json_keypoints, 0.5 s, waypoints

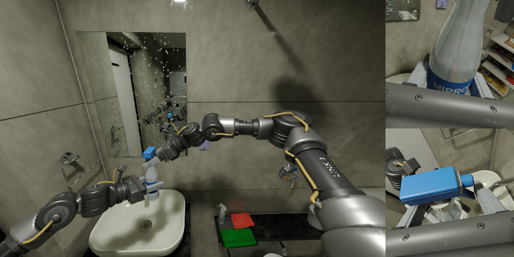R 616 -45 1325, 30 80 -53, 92 -39 -8, 77. L 600 -56 1228, 33 -91 -23, -93 -36 6, 56. Base. Head -22 20. Camera 137 -36 1625, 87 -35 -34, -37 -93 0
{"right": {"points": [580.9, -140.4, 1388.4, 571.9, -25.5, 1329.4, 661.0, -63.9, 1321.3]}, "left": {"points": [559.9, 53.0, 1255.7, 564.6, -70.1, 1230.1, 635.5, -42.9, 1225.3]}, "base": [0.0, 0.0, 0.000], "head": [-0.384, 0.352]}

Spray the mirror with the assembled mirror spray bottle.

{"right": {"points": [577.8, -138.0, 1470.7, 582.6, -29.1, 1400.8, 671.0, -67.2, 1415.2]}, "left": {"points": [583.7, 43.7, 1321.0, 596.8, -79.7, 1308.5, 659.4, -55.2, 1315.6]}, "base": [0.1, 0.0, 0.000], "head": [-0.382, 0.354]}
